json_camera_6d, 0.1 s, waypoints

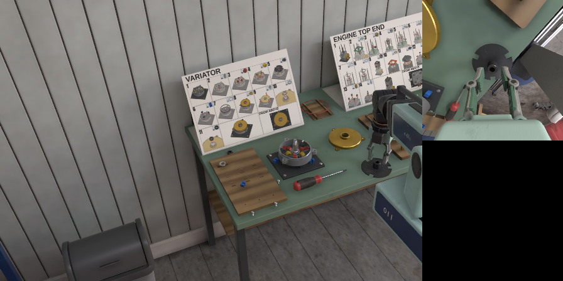R 560 55 1590, 11 78 61, 81 29 -51, 35. Base. Camera 1120, -11 -78 -62
{"arm": {"position": [0.560, 0.055, 1.590], "rotation": [0.577, -0.552, 0.602, 0.810, 0.290, -0.510], "gripper": 0.035}, "base": [0.000, 0.000, 0.000]}

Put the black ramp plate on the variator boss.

{"arm": {"position": [0.562, 0.070, 1.602], "rotation": [0.573, -0.554, 0.604, 0.812, 0.284, -0.510], "gripper": 0.035}, "base": [0.000, 0.000, 0.000]}
